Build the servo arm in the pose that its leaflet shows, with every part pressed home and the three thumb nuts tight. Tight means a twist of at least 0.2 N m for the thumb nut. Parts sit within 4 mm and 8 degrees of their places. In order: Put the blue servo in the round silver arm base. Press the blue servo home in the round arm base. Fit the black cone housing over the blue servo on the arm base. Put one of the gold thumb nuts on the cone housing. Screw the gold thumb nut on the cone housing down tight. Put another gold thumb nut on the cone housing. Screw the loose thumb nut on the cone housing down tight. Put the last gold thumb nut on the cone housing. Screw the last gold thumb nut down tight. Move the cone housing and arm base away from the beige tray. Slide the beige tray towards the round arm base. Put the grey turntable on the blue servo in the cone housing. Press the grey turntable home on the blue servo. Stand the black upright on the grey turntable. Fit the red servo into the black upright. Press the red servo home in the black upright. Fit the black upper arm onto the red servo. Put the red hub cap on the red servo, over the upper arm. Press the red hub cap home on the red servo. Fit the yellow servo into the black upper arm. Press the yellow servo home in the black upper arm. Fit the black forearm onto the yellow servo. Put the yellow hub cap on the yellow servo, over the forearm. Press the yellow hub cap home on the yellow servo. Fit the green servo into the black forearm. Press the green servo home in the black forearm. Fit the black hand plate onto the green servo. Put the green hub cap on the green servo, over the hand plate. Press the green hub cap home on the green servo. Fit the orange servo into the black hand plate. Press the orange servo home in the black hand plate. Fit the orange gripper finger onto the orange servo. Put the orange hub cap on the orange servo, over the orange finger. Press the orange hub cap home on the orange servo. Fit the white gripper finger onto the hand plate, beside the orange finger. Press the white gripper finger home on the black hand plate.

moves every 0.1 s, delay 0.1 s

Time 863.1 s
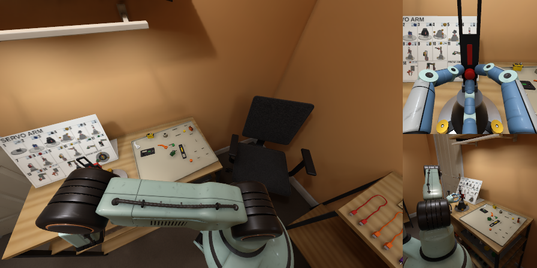C547 R370647320459499591579550536024t500480647i517509647m482510647e436570270 E452548

hold
R501500499
R501500498
R502500495
R504500490m501500500
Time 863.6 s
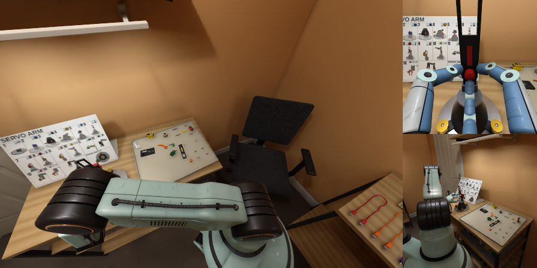C547 R370647319459499591579550536027t500479647i518510647m481511647e436570270 E452548

R506500486
R507500485
R507500486
R505500489
R503500493
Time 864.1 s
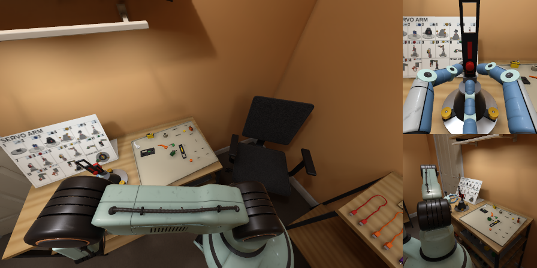C547 R373647312459499591579550536026t500479647i518510647m482511647e436569265 E452548

hold
hold
hold
R506500501t500489500i510506500m490506500
R514498502t500477500i520512500m479512500
R525496505t500468500i529517500m471517500
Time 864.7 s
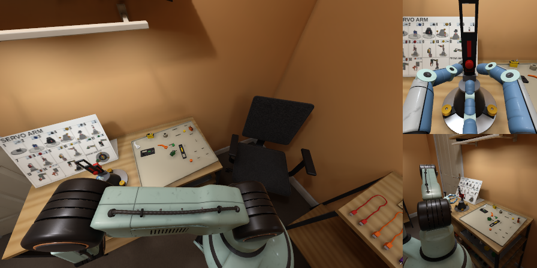C547 R375647311459499591579550536031t500476647i520512647m480512647e437569264 E452548

R535495507t500469500i528516500m472516500
R542495510499502500500i519511499m481511499
R545495513499505500500
R541498517498510501500
R537501521497514501500
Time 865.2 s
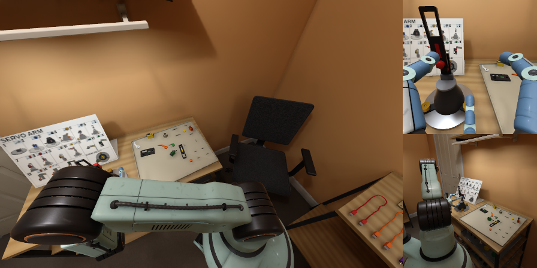C547 R394644315461500592580550534109t500437647i554531647m446531647e440560266 E452548

R533503523497516501500
R531504523496518501500
R530504520496518501500
R530504518496518501500
R531504516495518502500
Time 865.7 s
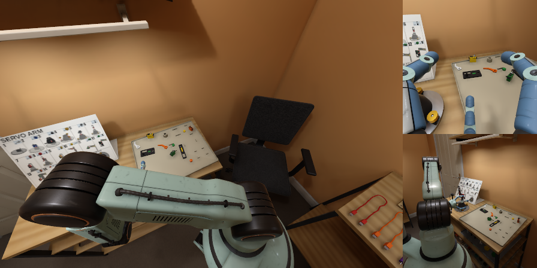C547 R413646327488506599584553507111t500436647i555532647m445532646e441558271 E452548

R531505514495518502500
R532505511496519502500
R531505509496519502500
R530505506495518502500
R530505505495518503500
